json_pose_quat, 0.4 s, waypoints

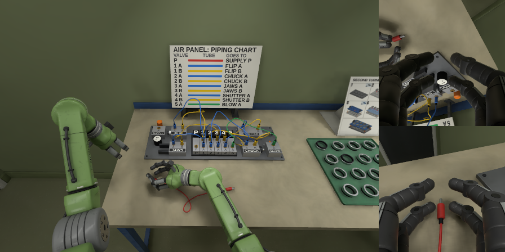R 504 151 47, 29 88 -38, 95 -32 0, 17, tips 18 -17 146, 18 17 146, -18 17 147, -18 -17 147. L 551 276 159, 24 -20 -95, 64 77 0, 21, tips 18 19 147, 18 -18 147, -18 -18 147, -18 18 147. Base. Head 0 46. Camera 114 1 737, 70 0 -72, 0 -100 0
{"right": {"position": [0.504, 0.151, 0.047], "rotation": [0.327, -0.674, -0.483, -0.453], "gripper": 0.017, "thumb": [0.018, -0.017, 0.146], "index": [0.018, 0.017, 0.146], "middle": [-0.018, 0.017, 0.147], "ring": [-0.018, -0.017, 0.147]}, "left": {"position": [0.551, 0.276, 0.159], "rotation": [0.146, 0.334, 0.930, -0.053], "gripper": 0.021, "thumb": [0.018, 0.019, 0.147], "index": [0.018, -0.018, 0.147], "middle": [-0.018, -0.018, 0.147], "ring": [-0.018, 0.018, 0.147]}, "base": [0.000, 0.000, 0.000], "head": [0.000, 0.798]}

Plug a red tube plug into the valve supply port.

{"right": {"position": [0.501, 0.149, 0.026], "rotation": [0.335, -0.664, -0.479, -0.467], "gripper": 0.018, "ring": [-0.018, -0.018, 0.147]}}
